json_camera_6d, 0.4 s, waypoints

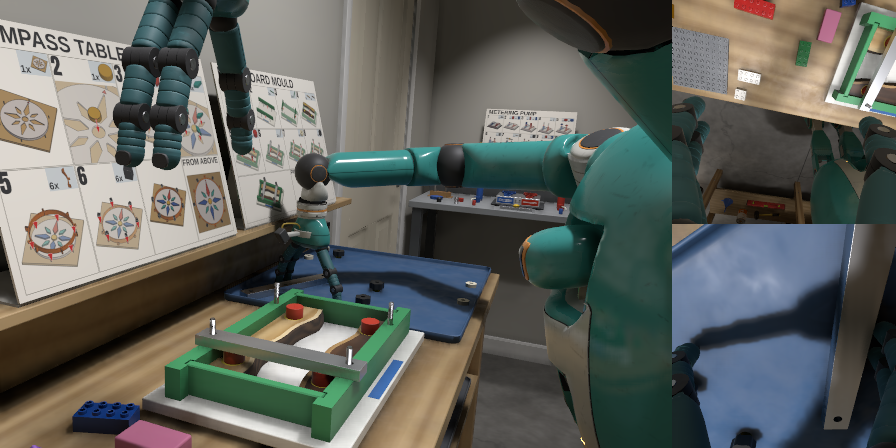R -55 129 1097, -5 98 19, -70 -17 69, 126, tips 0 -82 141, 12 81 142, -12 81 142. L -94 -60 388, -5 98 19, 20 -18 96, 126, tips 0 75 145, 12 -74 147, -12 -74 147. Base. Camera 1218, 5 -98 -19
{"right": {"position": [-0.055, 0.129, 1.097], "rotation": [-0.708, 0.100, -0.699, -0.705, -0.169, 0.689], "gripper": 0.126, "thumb": [0.000, -0.082, 0.141], "index": [0.012, 0.081, 0.142], "middle": [-0.012, 0.081, 0.142]}, "left": {"position": [-0.094, -0.060, 0.388], "rotation": [-0.978, -0.088, 0.189, 0.202, -0.177, 0.963], "gripper": 0.126, "thumb": [0.000, 0.075, 0.145], "index": [0.012, -0.074, 0.147], "middle": [-0.012, -0.074, 0.147]}, "base": [0.000, 0.000, 0.000]}

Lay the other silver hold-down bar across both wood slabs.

{"right": {"position": [-0.055, 0.128, 1.097], "rotation": [-0.708, 0.101, -0.699, -0.704, -0.169, 0.689], "gripper": 0.093, "thumb": [0.000, -0.048, 0.150], "index": [0.012, 0.053, 0.151], "middle": [-0.012, 0.054, 0.150]}, "left": {"position": [-0.094, -0.060, 0.389], "rotation": [-0.978, -0.088, 0.189, 0.202, -0.177, 0.963], "gripper": 0.126, "thumb": [0.000, 0.075, 0.145], "index": [0.012, -0.074, 0.147], "middle": [-0.012, -0.074, 0.147]}, "base": [0.000, 0.000, 0.000]}
